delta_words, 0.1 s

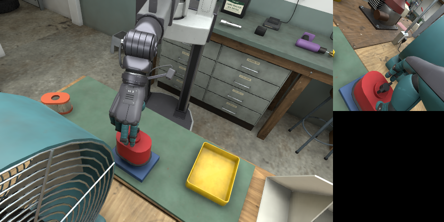R -34 456 355, 0 100 0, -17 1 -99, 55, tips 15 13 122, 23 83 123, 6 82 123, -8 31 78, -18 32 70. Camera 610, 9 71 70, 99 -13 0

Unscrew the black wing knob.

R right 0 cw 17 tipleft 1t500501500m500501500r500500499l500500501
